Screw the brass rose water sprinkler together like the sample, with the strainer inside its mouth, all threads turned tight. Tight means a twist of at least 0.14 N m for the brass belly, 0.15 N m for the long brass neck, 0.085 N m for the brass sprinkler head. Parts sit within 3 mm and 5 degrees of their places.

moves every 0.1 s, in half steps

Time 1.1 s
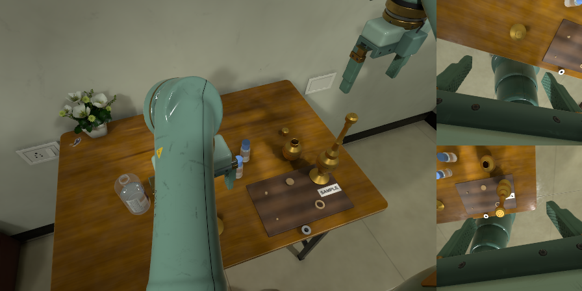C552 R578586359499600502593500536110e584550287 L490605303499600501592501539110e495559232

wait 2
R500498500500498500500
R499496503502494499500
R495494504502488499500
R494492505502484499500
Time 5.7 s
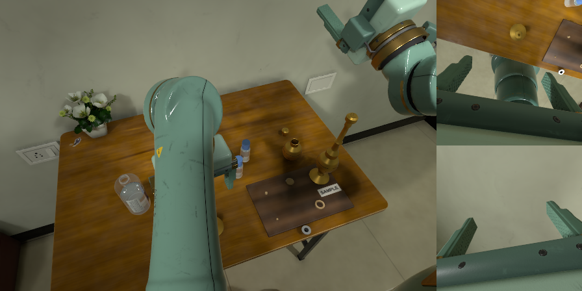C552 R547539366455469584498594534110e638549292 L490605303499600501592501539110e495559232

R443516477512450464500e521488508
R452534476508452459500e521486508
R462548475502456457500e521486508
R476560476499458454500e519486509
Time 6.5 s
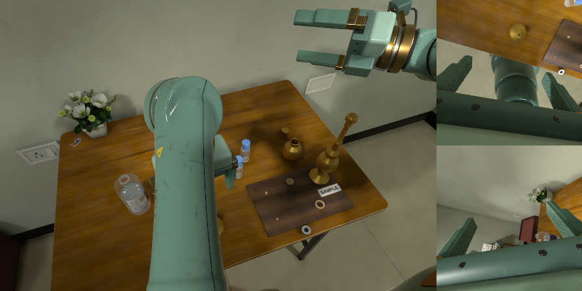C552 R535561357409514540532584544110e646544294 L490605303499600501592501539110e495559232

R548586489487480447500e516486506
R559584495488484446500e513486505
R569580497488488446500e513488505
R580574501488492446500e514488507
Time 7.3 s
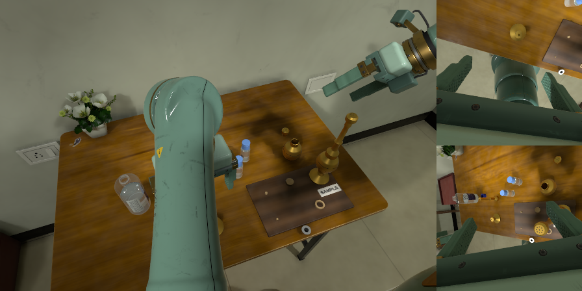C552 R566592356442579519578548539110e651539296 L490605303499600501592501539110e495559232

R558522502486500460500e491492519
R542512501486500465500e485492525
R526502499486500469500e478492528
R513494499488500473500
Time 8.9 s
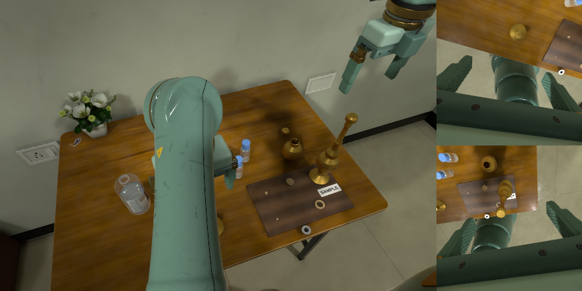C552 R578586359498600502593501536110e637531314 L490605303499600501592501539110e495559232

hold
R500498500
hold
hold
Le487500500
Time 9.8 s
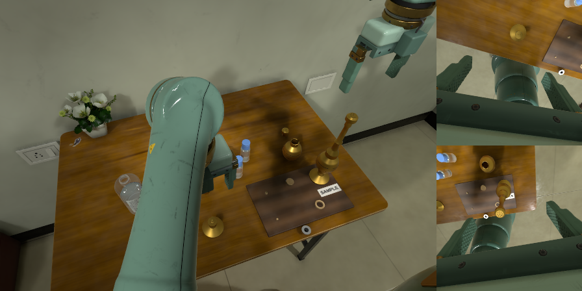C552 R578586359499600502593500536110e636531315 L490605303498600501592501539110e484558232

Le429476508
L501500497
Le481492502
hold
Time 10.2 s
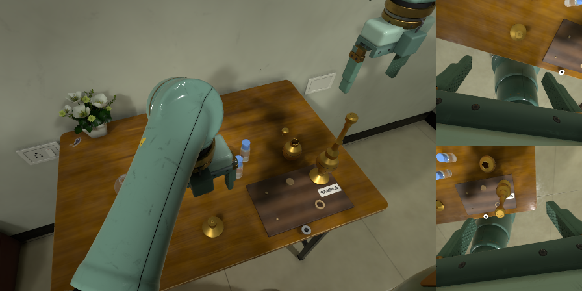C552 R578586359499600502593500536110e636531315 L490605303498600501592501539110e474554233

hold
hold
hold
Re499508498
L499498498
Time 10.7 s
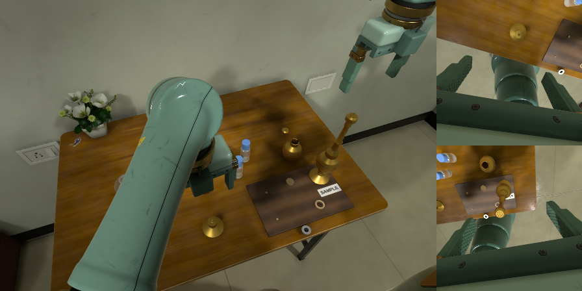C552 R578586359499600501593500536110e636531315 L490605303499600501592501539110e474554233

Re503508501 Le498510501
Re504508505 Le498512501
R500498500e504510505 Le497518503
Re505510506 Le497518503
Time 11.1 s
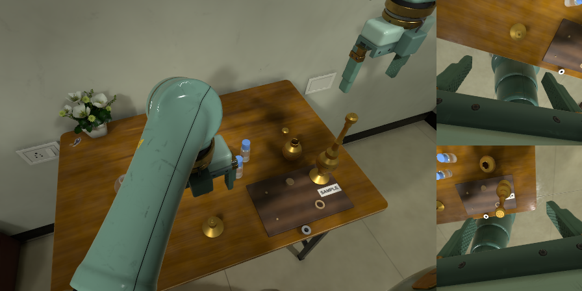C552 R578586359499600502593500536110e636533315 L490605302499600501592501539110e474557233

Re505512506 L500498500e498522505
Re506514508 Le498524505
Re506516508 Le498526505
Re505516511 Le499528507
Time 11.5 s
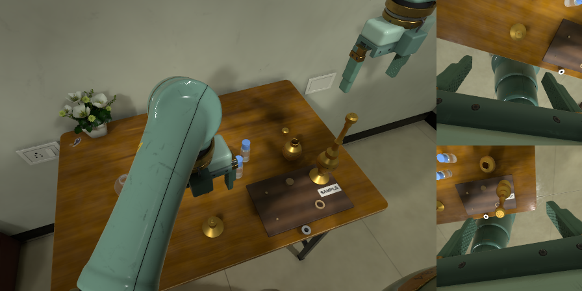C552 R578586360499600502593500536110e637536317 L490605303499600501592501539110e473562234

Re506516513 Le497532508
Re507518515 Le494534511
R502498499e507518515 L500498500e492534512
Re507518515 Le489532514
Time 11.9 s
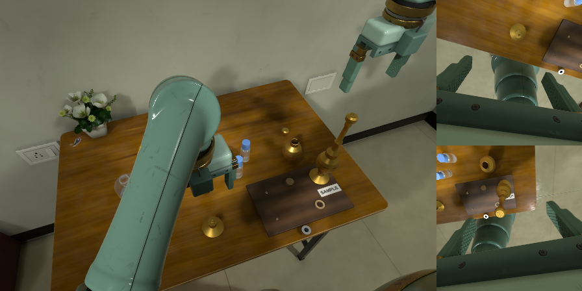C552 R578585359499600502593500536110e639540320 L490605303499600501592501539110e472569236

Re505518515 Le483532516
Re506518517 Le476528520
Re506516517 Le468524521
Re506516517 Le461518525
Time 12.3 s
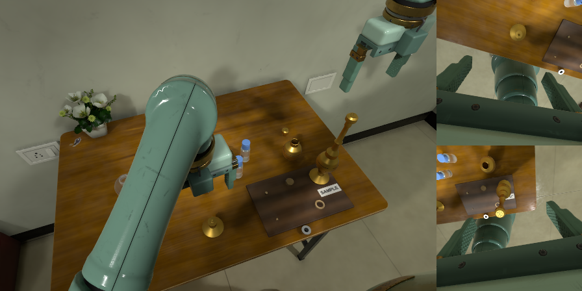C552 R578585360499600502593500536110e640543323 L490605303498600501592501539110e467575239

Re506516517 L500498500e454512525
Re504514518 Le451506527
Re504514518 L500500500e451504527
Re504514518 Le453502528
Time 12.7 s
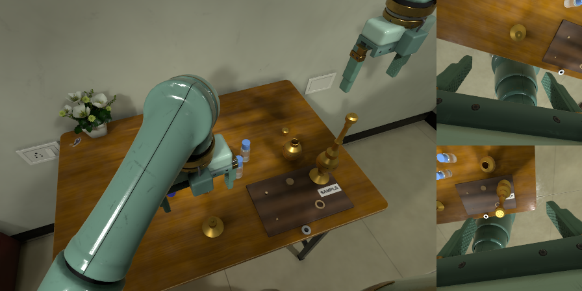C552 R578585359499600502593500536110e641547327 L490605303498600501592501539110e457577245

Re504512518 Le456502529
Re504512518 Le460500527
Re503512516 Le464500527
Re503512516 Le468500526
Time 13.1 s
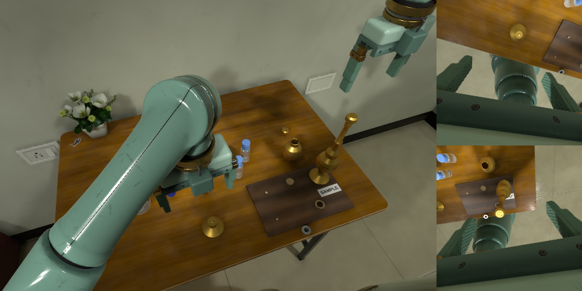C552 R578585359499600502593500536110e642549330 L490605303498600501592501539110e449578250

Re503512516 Le470502527
Re503512516 Le470500527
Re503510516 Le472500526
Re502510514 Le474500525
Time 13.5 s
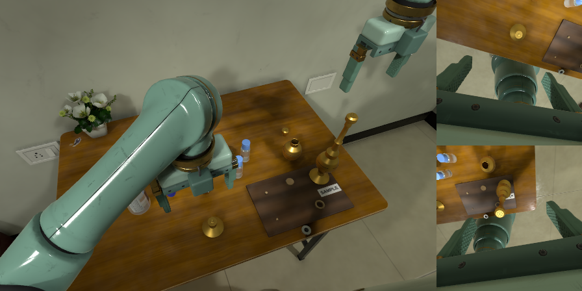C552 R578585360499600502593500536110e642552334 L490605303498600501592501539110e443578256

Re502510514 Le477502526
Re502512514 Le477502526
Re500512515 Le479502525
R499500498e500510513 L500500500e480502524
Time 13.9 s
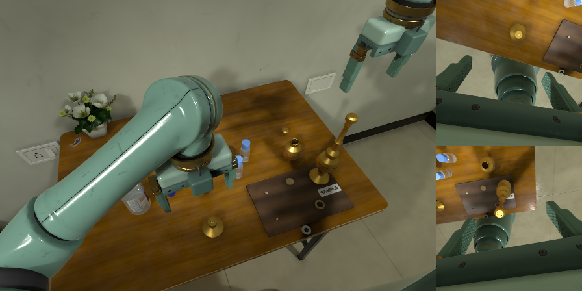C552 R578585360499600502593500536110e642554337 L490605303498600501592501539110e438578262

R499500498e501510513 Le482502524
Re501508511 Le485500520
Re500508509 Le490500516
Re501506506 Le492502512
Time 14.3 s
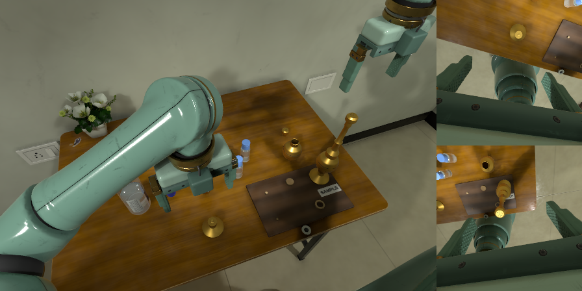C552 R578585359499600502593500536110e642556339 L490605303499600501592501539110e435578266

Re501506506 L501502497e492502510
R500502500e500506504 Le493502510
R500502500e500506504 Le495502509
L500500500
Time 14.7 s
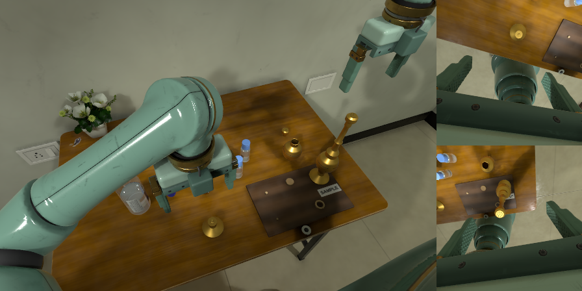C552 R578586360499600502593500536110e642557340 L490605303499600501592501539110e433578268

Re501504502 Le497502503
hold
hold
hold
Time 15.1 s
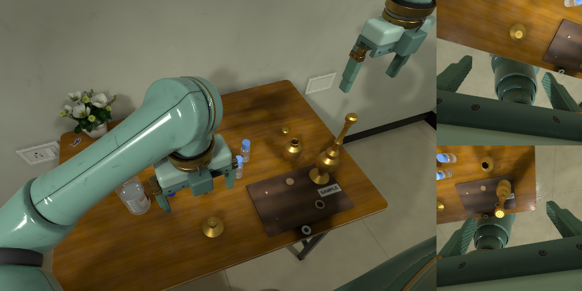C552 R578586360499600502593500536110e642557341 L490605303499600501592501539110e433578269

hold
R494520505498506501470 L483500512500502500500
R483542512497516503500e495516502 L463500526500506500500e487492486
R467562524494528505500e485518507 L442500542500510500500e480484481
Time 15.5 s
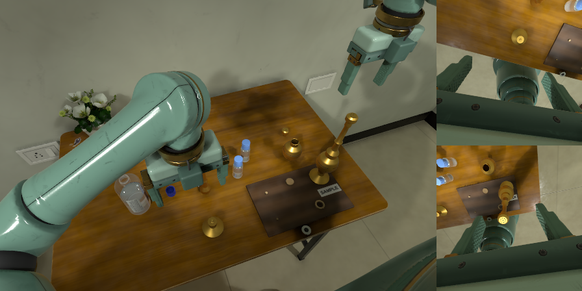C552 R577590361499600500595501531080e641559341 L486605305499600501593501537110e432578267

R454570534490540507500 L427498553500514500500e480480481
R449584539487548506500 L418496562500518500500e484480485
R453594537487552506500 L415496563500518500500e490478492
R462602528487552506500 L413496564503518501500e494478496
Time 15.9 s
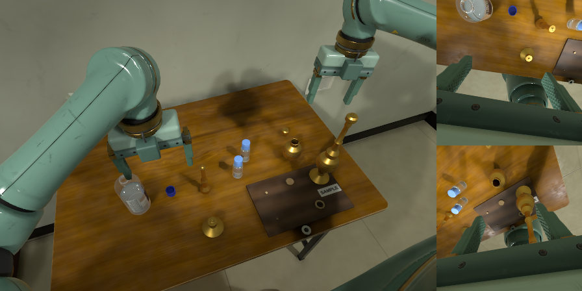C552 R568608368494600492600506498080e634568344 L470605318499600500597501526110e428574264

R470604520485552505500 L413496564503518501500
R476604515485552505500e481564491 L414498561501518502500
R478604514484552503500e482564489 L414500561501520502500e512500521
R483596512485550500500 L422500556503518501500
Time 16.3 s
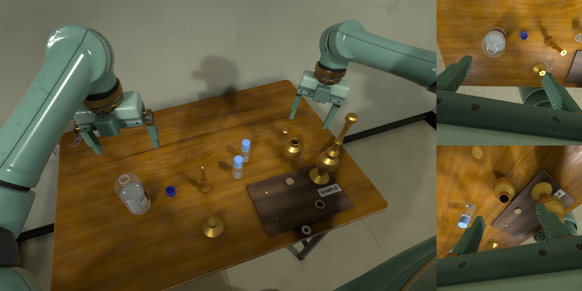C552 R562633371487598482590504456080e629581342 L449604333499600500599501510110e430572267

R487584506485546500500 L432496549503516501500
R493564503489534501500 L448498535501512502500
R496546502493522499500 L465498525501508502500
R498522501496512500500 L482498513
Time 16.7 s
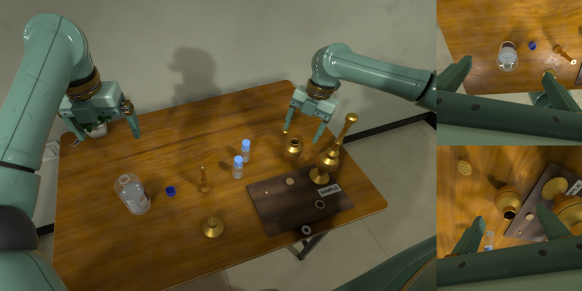C552 R561645371483596478578499438080e626587341 L439604340500600500600500503110e433572272

R500506500
hold
hold
hold
hold
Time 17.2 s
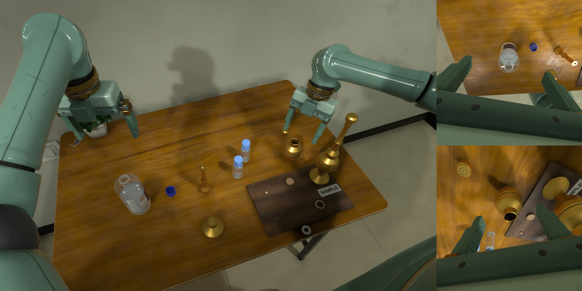C552 R561645371483596478578500437080e626588341 L438604340499600501600501503110e434572272

hold
R499498498
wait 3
R498516495
R494534492
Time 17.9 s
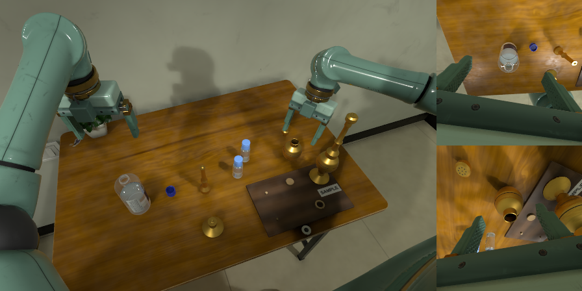C552 R560646371483596478578500437080e626588340 L438604340499600501600501503110e434572272

R490552487
R490558487
R492554486
R493542490
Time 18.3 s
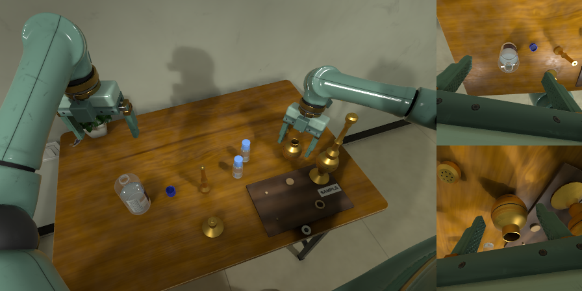C552 R558659368483596478578499437080e623594338 L438604340499600501600501503110e434572272

R493532490
R494524492
R499514494
hold
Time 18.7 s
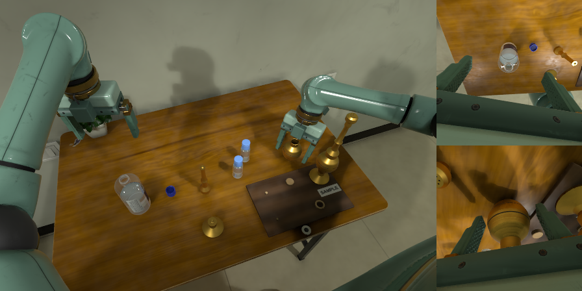C552 R557664367483596478578499437080e622597337 L438604340499600501600501503110e434572272

hold
R500498500502500499460
R500498500502500499460
R500498500500500500460
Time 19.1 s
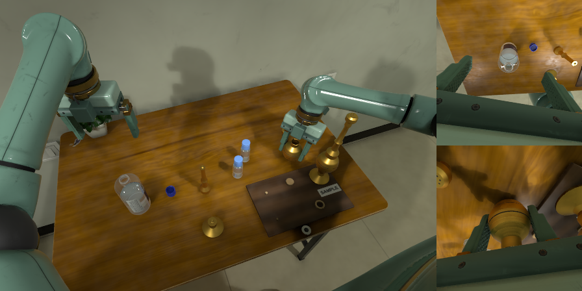C552 R557663367483596478578500437057e622597337 L438604340499600501600501503110e434572272

R500498500500500500490
R500498500500500500490
R499498498501500502490
hold
R502498499500500500500
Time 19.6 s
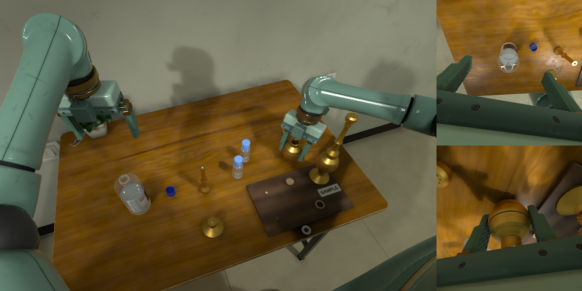C552 R557663367482596479578500437057e623597337 L438604340499600501600501503110e434572272

hold
hold
hold
R499478498
R499452498501498502500
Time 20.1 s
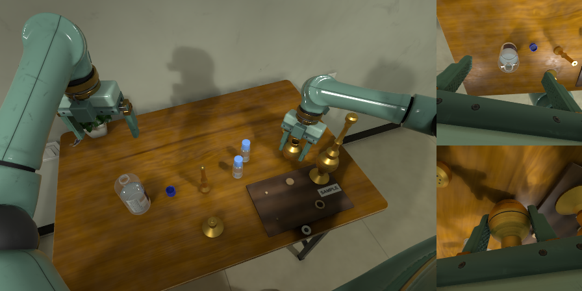C552 R557662367483596478578500437057e623596337 L438604340499600501600501503110e434572272

R500428500503490503500
R497414499506480504500
R490404498510464507500
R483402497515450509500
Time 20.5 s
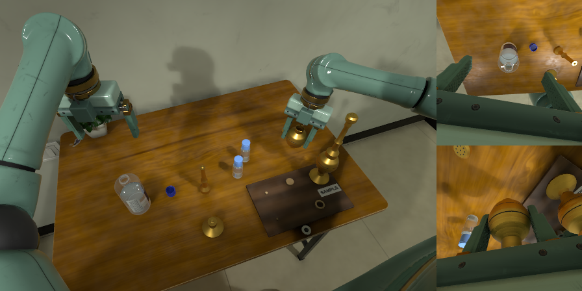C552 R556645367482597481586506449057e626589340 L438604340499600501600501503110e434572272

R474402496520434511500
R468402493523422512500e477470517
R458408486526412513500e465476516
R451414479527406512500e458476515
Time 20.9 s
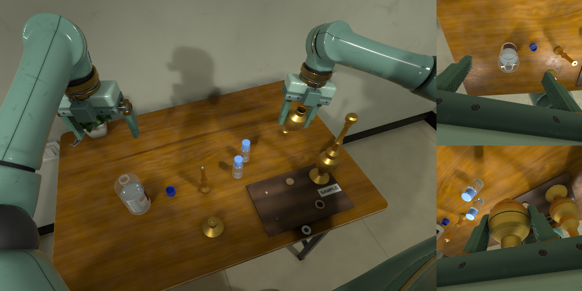C552 R549625367483598488598518503057e622582344 L438604340499600501600501503110e434572272

R441420472528402509500e446474516
R435430468527404507500e438478513
R430438466527404505500e430482510
R427448461528404503500e424486506
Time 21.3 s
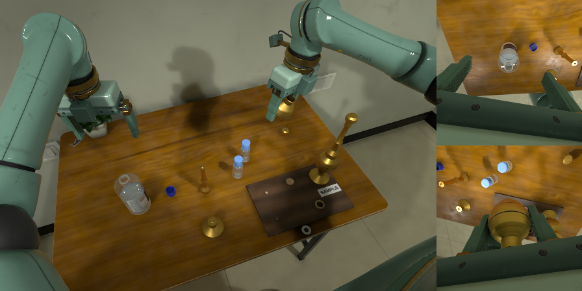C552 R533609362483598495569515570057e609577347 L438604340499600501600501503110e434572272

R427458450527402501500e419490500
R425468442526404499500e418496494
R425480437527404496500e415502486
R426492435526404495500e417502483
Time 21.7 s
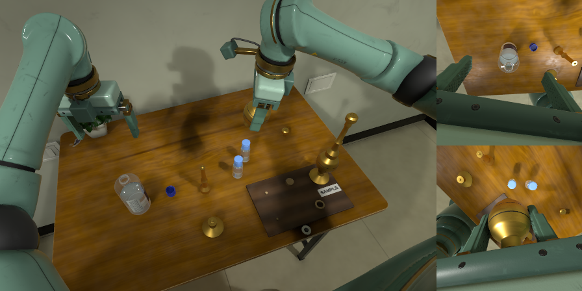C552 R515602349485599503505497600057e591576345 L438604340499600501600501503110e434572272

R430504429525402493500e422502479
R437516425524404491500e432502476
R443528425525402488500e434510471
R451538428524404485500e441518468
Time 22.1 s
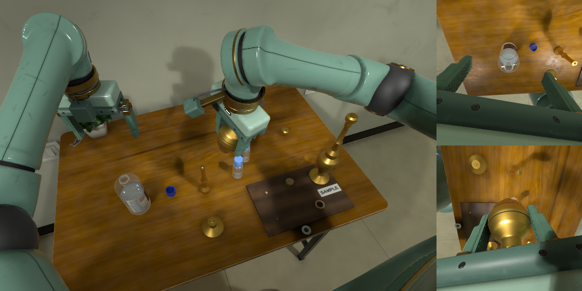C552 R501605332487598511437483576057e576577340 L438604340499600501600501503110e434572272

R459552429523404483500e447526467
R464564435523406483500e457540463
R472576443522410481500e466552459
R480582452519418480500e477554460
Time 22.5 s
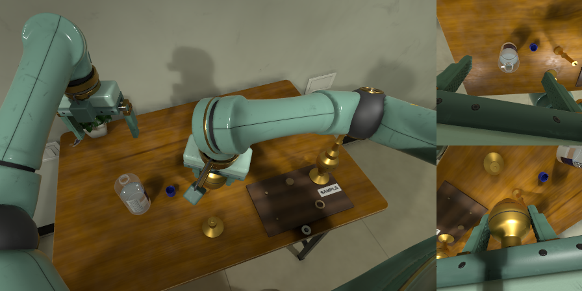C552 R493620317490597520402487515057e566585332 L438604340499600501600501503110e434572272

R489588461515432484500e491562460
R495590474511448486500e502568462
R499582487508464490500
R501570493506476493500
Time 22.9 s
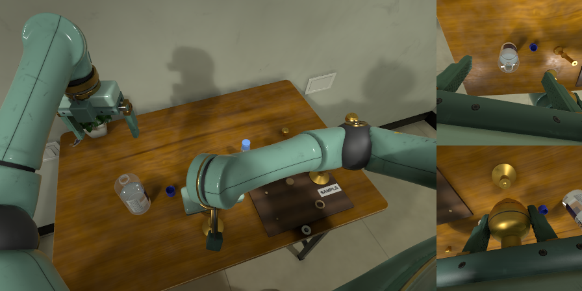C552 R492636310491597525403498476057e565598324 L438604340499600501600501503110e434572272

R502550499504488498500
R503534501
R502522504
R501514502
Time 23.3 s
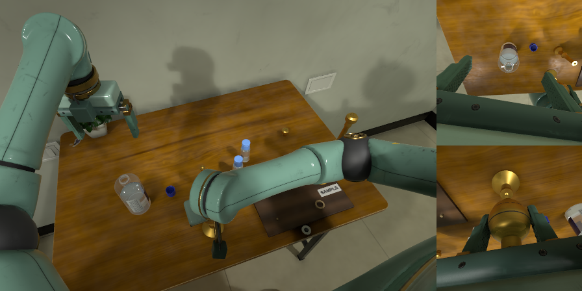C552 R492647310491596526405500468057e566602321 L438604340499600501600501503110e434572272

R502510499
R502508499
R502504499
hold
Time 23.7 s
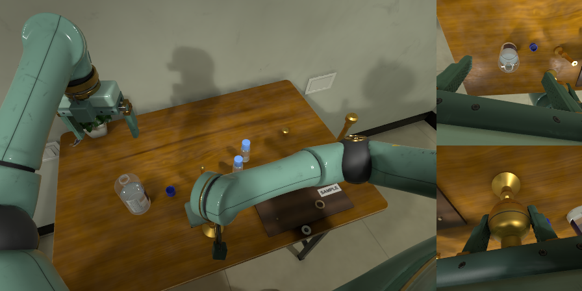C552 R492649310491596526405500468057e567603321 L438604340499600501600501503110e434572272

hold
R500500500
R499504498
R499506498
R501508497
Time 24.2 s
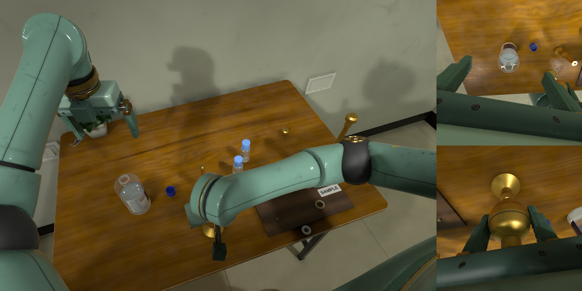C552 R492650310491596526405500468057e567604321 L438604340499600501600501503110e434572272

R502508499
R502508499
R502508499
R502508499
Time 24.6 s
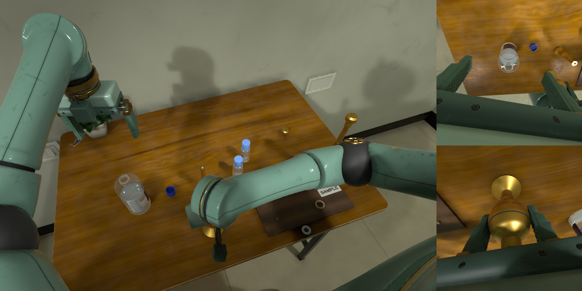C552 R492652310491596526405500468057e567604320 L438604340499600501600501503110e434572272

R502506499
hold
hold
hold
R501502497500500500515
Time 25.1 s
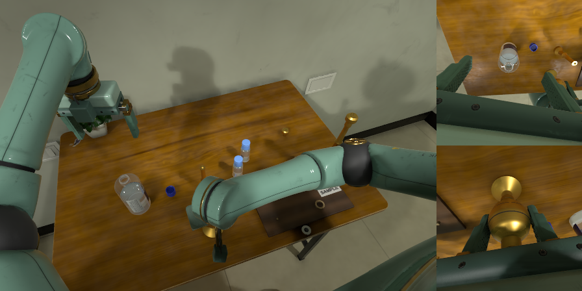C552 R492652310491596526405500468057e567605320 L438604340499600501600501503110e434572272

R499502498500500500511
R500500500
hold
R502498499498494496500
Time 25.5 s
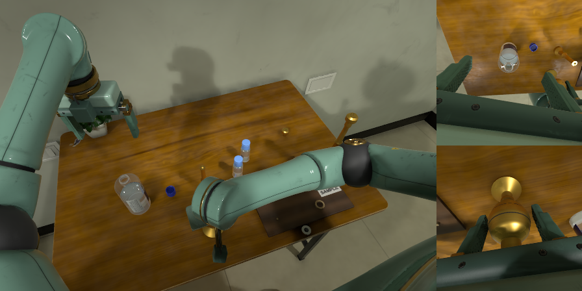C552 R492653310491596526405500468068e567605320 L438604340499600501600501503110e434572272

R501498497493458485500
R500500496487418475500
R501500497483398473500
R501500497482392475500e495490504
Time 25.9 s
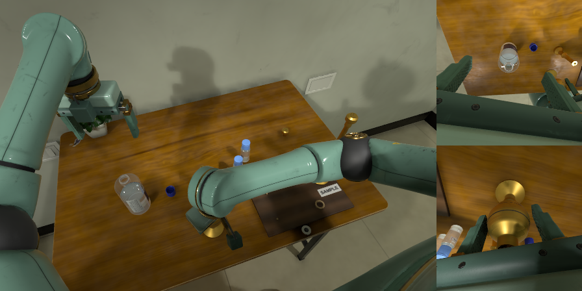C552 R494653309495599515432508427068e567602322 L438604340499600501600501503110e434572272

R502500495480390481500
R502500495478400486460
R501498497485436491460
R502498499495476498460
